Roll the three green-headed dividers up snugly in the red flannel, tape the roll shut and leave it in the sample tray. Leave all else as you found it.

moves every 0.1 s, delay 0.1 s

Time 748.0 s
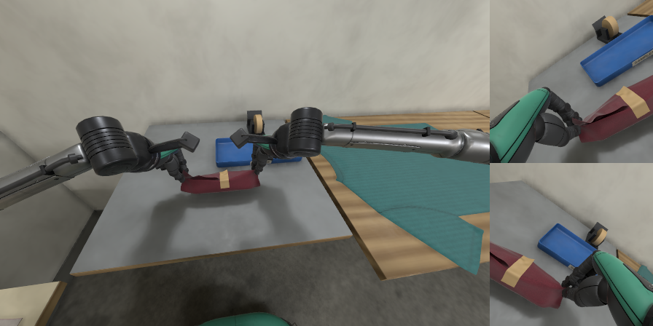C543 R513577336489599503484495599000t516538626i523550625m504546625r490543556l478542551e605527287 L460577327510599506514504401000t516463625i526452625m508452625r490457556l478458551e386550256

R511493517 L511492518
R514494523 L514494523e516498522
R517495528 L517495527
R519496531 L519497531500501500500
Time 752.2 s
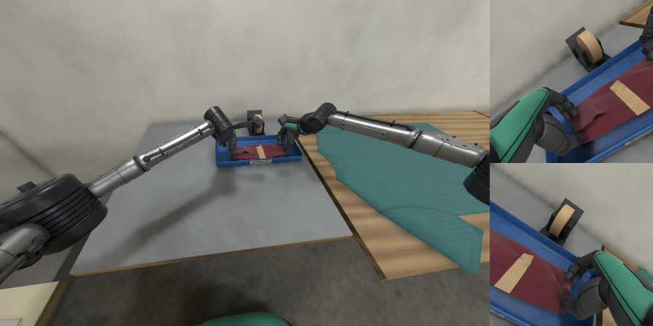C543 R544596384489599504486495599029t515525624i524569625m507569625r490541565l478539559e601534290 L490595374510599505511504401028t515475625i524431625m506431625r490460566l478460559e429554286

R501496497r500499501 L500496492l500501501e493497499
R502493496 L500494491
R503491495 L499491492
R504487494 L499487492
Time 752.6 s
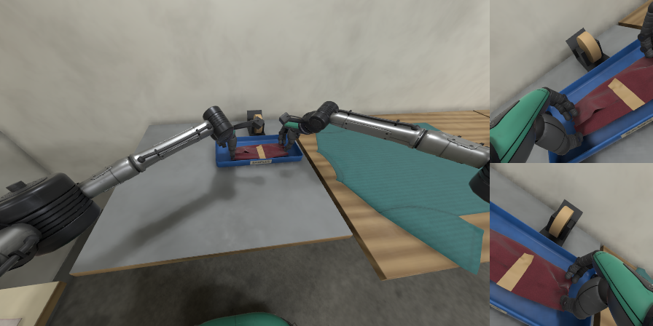C543 R545594383489599504486495599028t515525624i524569625m507569625r490540566l479539559e602534289 L490593371510599505511504401028t515475625i524431625m506431625r490460566l478461560e427553285

R503483492 L499483493
R504477490 L498478495
R503476489 L498476496
R502483493499500500500 L499483497
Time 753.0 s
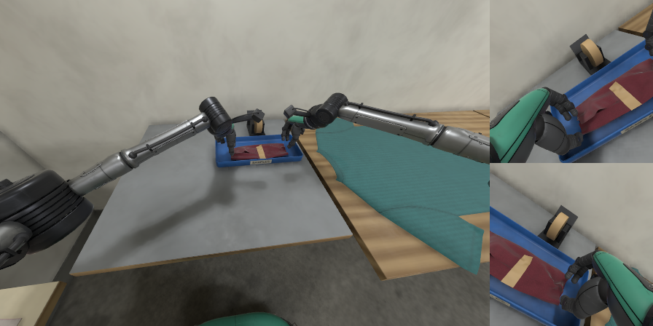C543 R546585379489599504486495599028t515526624i524569625m507569625r490540566l479539559e607531285 L490584368510599505511504401028t515475625i524431625m506431625r490460566l478461560e424551285

Re501494499 L500493499500500500500
R500499500
R500500500
R501498498t500497500i500503500m500502500 L500498498t500502499i500498500m500498500
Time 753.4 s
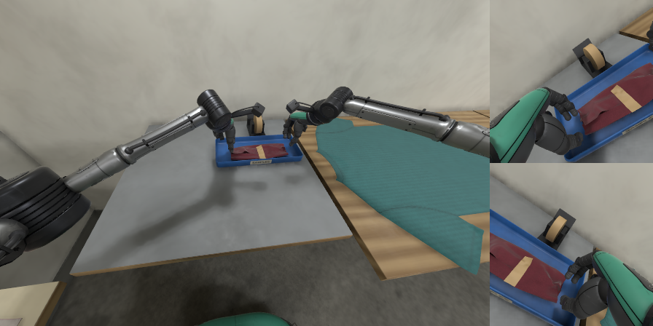C543 R546583378489599503486496599028t515526624i524569625m507569625r490540566l479539559e607529285 L490583368510599505511504401028t515475625i524431625m506431625r490460566l478461560e424550285

R504488491t500491500i500508500m500508500 L499489492t500508499i500493500m500493500
R507477484t500489500i500510500m500510500 L497480485t500511500i500490500m500490500
R508472477500498499500 L495476479500501501500
R509474472500495497500 L492477477499503501500
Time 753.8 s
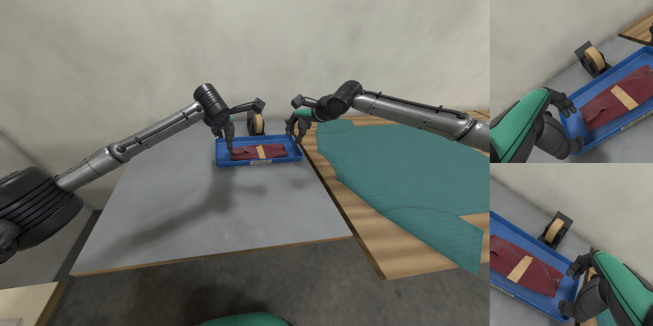C543 R548577374489599503486495599046t515516624i524578625m507577625r490540566l479539559e609528282 L489577364510599506511505401045t515483624i524423625m506423625r490460566l478461560e422549285

R510476467499491496500 L489479474499506502500e479491493
R510478463498488494500 L485482470498508504500
R510478461498486494500 L482483467498510505500
R509480462498486494500 L481483467497511504500
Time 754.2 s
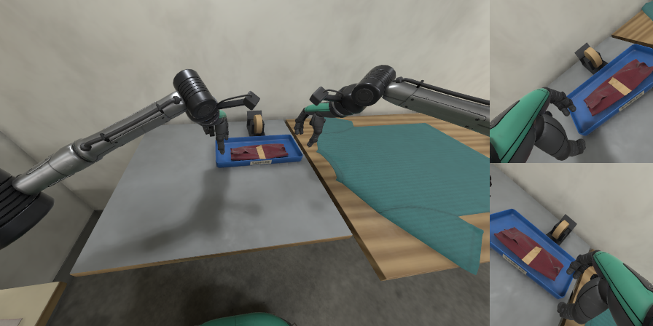C543 R552568360496600501472497596050t515514624i524579625m507579625r490540566l479539559e617526273 L484569353506600504502504400050t515486625i524421625m506421625r490460566l478461560e414547282

R506487475499491496500 L481483467497511504500
L483485469497510505500
L489491481
L495497493499503501500
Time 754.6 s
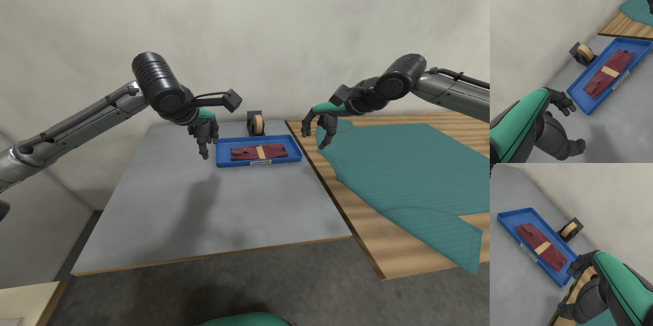C543 R555563352500600501463500593050t515514624i524579625m507579625r490540566l479539559e621525267 L476563340500600501488501401050t515486625i524421625m506421625r490460566l478461560e404545277

L499500499499501500500
L500500500
hold
hold
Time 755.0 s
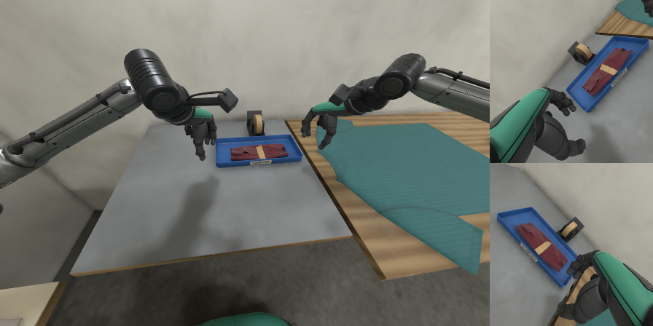C543 R555563352500600500463500593050t515514624i524579625m507579625r490540566l479539559e620525267 L476563339500600500487500401050t515486625i524421625m506421625r490460566l478461560e402544276

hold
hold
hold
hold
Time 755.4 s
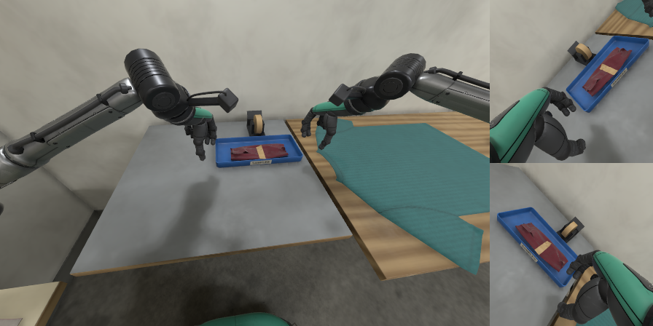C543 R555563352500600500463500593050t515514624i524579625m507579625r490540566l479539559e620525267 L476563339500600500487500401050t515486625i524421625m506421625r490460566l478461560e402544276

hold
hold
hold
hold
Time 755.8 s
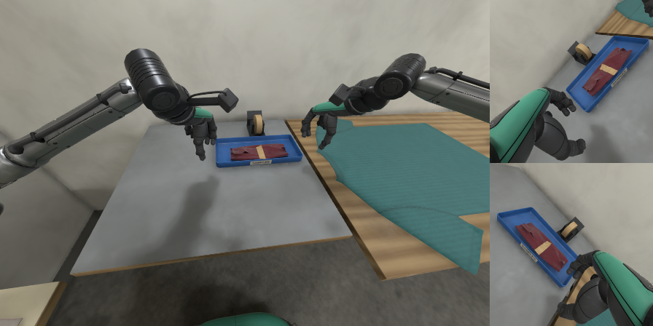C543 R555563352500600500463500593050t515514624i524579625m507579625r490540566l479539559e620525267 L476563339500600500487500401050t515486625i524421625m506421625r490460566l478461560e402544276

done
